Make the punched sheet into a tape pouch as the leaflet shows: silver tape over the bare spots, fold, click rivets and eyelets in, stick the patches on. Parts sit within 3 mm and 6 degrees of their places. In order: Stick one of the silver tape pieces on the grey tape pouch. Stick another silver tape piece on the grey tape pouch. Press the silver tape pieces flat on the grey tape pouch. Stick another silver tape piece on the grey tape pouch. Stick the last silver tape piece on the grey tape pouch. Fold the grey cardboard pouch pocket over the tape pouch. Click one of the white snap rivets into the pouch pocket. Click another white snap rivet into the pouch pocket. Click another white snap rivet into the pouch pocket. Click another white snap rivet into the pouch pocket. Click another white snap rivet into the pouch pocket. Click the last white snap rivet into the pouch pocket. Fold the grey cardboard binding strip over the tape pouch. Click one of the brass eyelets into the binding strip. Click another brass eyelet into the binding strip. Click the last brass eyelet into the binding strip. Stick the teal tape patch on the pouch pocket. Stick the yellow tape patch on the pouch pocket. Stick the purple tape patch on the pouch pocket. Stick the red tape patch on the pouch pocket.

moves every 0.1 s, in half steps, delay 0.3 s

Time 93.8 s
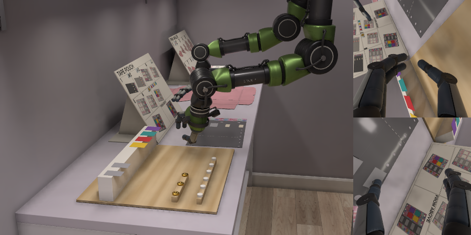C517 R507622675454572449434433466126t500425645i512574647m488574647e603545685 L499620598462558572527582449022t500520645i512481647m488481647e599555578

R502496500 L453498326515440518500
R502482498 L451498328513440520500
R498478486 L447500332511440520500
R497486474 L441500344509442520500
R499508476 L432504382505450518500
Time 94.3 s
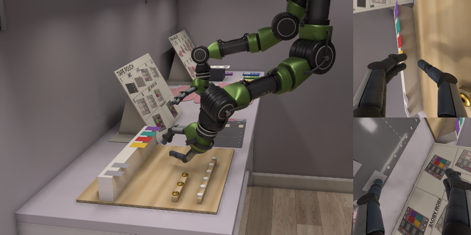C517 R507624674454573449434434465126t500426646i512574647m488574647e602544685 L489619560427541555533591475022t500520645i512481647m488481647e596555576

R500524488 L426508424503460516500
R502524498 L431510468502474510500
R502512502 L442508496
R504494502 L464506509
R508480500
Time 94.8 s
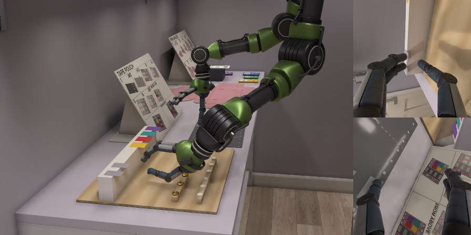C517 R506624670454572448434433466126t500425646i512574647m488574647e602545683 L474620532407527526526596493022t500520645i512481647m488481647e586554567

R532474495
R562478490 L502496500
R580492487
R574502488
R546518491
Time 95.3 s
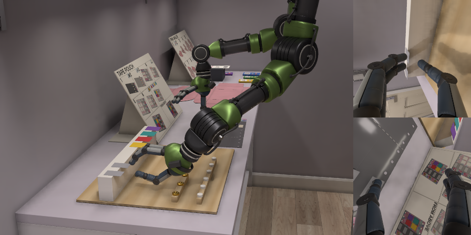C517 R508621670454572449434433466126t500425646i512574647m488574647e604546683 L467621532406526523525597494022t500520645i512481647m488481647e580552565

R520530497
R504528500
R502512502
R502496502
R502480502
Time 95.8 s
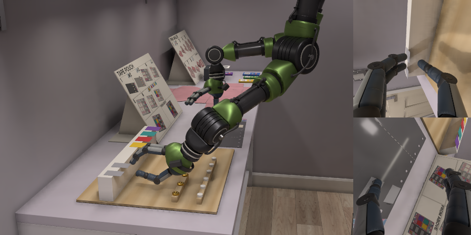C517 R520624668453572448434433466126t500425646i512574647m488574647e617551681 L468621532406526523525597494022t500520645i512481647m488481647e580552564

R504478514t500497499
R507486526t500499500
R509510524
R508526514
R504524506
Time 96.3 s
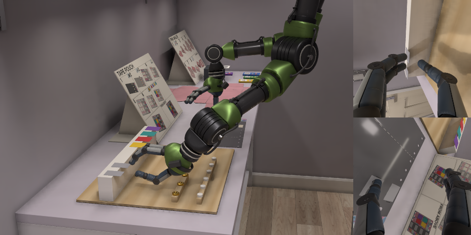C517 R520622669454572449434433466126t500424645i512574647m488574647e618551681 L467621532406526523525597494022t500520645i512481647m488481647e580552564

R502510502
R500496500t500499499
R504480502
R526470509t500497498
R553470520t500499499
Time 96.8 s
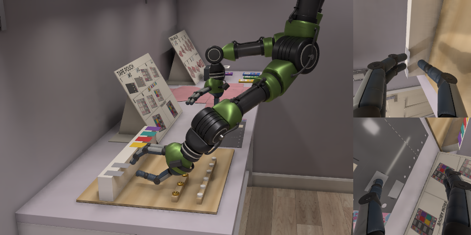C517 R521624672454573449433434465126t500427647i512574647m488574647e617551682 L468621532406526523525597494022t500520645i512481647m488481647e580552564

R583480527
R593486533
R589496531
R573502526
R545504517
